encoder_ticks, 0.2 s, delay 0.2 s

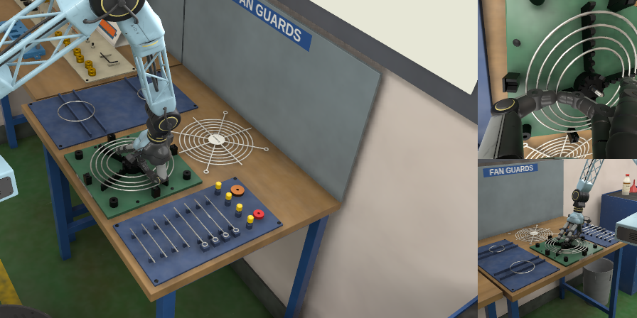R joints 27 48 19 119 0 19 -105, 598 -41 33, -1 25 -97, -3 97 25, 0, tips 0 -13 157, 30 116 164, 0 8 160, -30 117 164. Torso joints 637. Camera -143 -1101 1164, 57 53 -63, 74 -67 11
2357,2593,2260,3400,2048,2262,848,0,0,-13,157,30,116,164,0,8,160,-30,117,164,637

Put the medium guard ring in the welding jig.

2359,2595,2262,3400,2048,2262,847,22,0,-28,158,30,123,159,0,19,160,-30,123,158,637
